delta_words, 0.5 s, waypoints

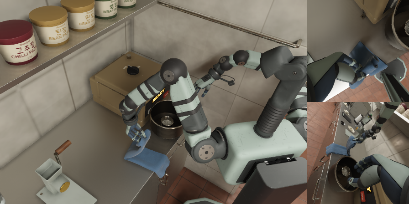R 268 811 870, -9 99 -4, -93 -10 -35, 28, tips 13 19 105, 17 60 105, 3 59 106, -10 60 102. L -8 917 684, 70 66 -27, 62 -75 -23, 1, tips 12 -28 105, 18 -42 105, 3 -41 106, -11 -38 103. Camera 1086, 3 71 71, 100 -5 0

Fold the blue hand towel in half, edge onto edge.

R right 0 close 1t500500499i500501499m500500500r500500501 L right 21 down 21 near 10 tipnear 1 tipright 2 close 1t502479492i499510496m501507496r500499500
